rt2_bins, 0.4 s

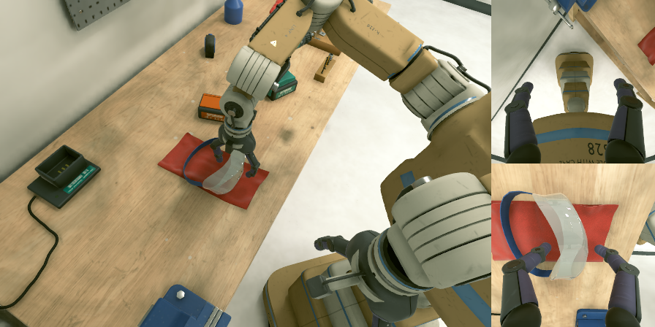R 393 -372 65, 0 0 -100, -71 71 0, 70, tips 0 -44 146, 0 43 146. L 347 5 277, 0 0 -100, 0 -100 0, 126, tips 0 75 146, 0 -74 147. Camera 536 38 709, -22 -52 -82, -96 27 9

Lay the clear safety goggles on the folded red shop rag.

0 128 133 159 128 128 128 113 128 128 128 128 128 128 128 128 128 128 128 128 0 128 128 128 128 128 128
